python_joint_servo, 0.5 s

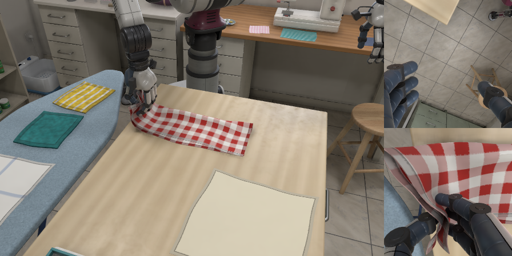R joints 151 33 -11 107 143 36 137, 460 -448 55, 0 0 -100, 71 71 0, 1, tips 0 -15 145, 23 -7 143, 0 3 148, -23 -5 144. L joints 121 7 32 35 -31 -87 -9, 706 215 216, 0 0 -100, -93 36 0, 83, tips 0 51 145, 23 -50 147, 0 -50 146, -23 -50 146. Torso joints 211. Camera 1321 -705 660, -71 35 -61, 45 89 0
right.servo_j([2.633, 0.585, -0.186, 1.874, 2.503, 0.623, 2.388])
right.gripper.move(0.001)
right.move_thumb(0.000, -0.015, 0.145)
right.move_index(0.023, -0.007, 0.143)
right.move_middle(0.000, 0.003, 0.148)
right.move_ring(-0.023, -0.005, 0.144)
left.servo_j([2.116, 0.116, 0.555, 0.608, -0.542, -1.510, -0.162])
left.gripper.move(0.083)
left.move_thumb(0.000, 0.051, 0.145)
left.move_index(0.023, -0.050, 0.147)
left.move_middle(0.000, -0.050, 0.146)
left.move_ring(-0.023, -0.050, 0.146)
torso.move(0.211)

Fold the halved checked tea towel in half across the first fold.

right.servo_j([2.632, 0.586, -0.185, 1.872, 2.503, 0.625, 2.387])
right.gripper.move(0.000)
right.move_thumb(0.000, 0.008, 0.132)
right.move_index(0.023, -0.001, 0.144)
right.move_middle(0.000, -0.013, 0.140)
right.move_ring(-0.023, 0.001, 0.144)
left.move_middle(0.000, -0.050, 0.147)
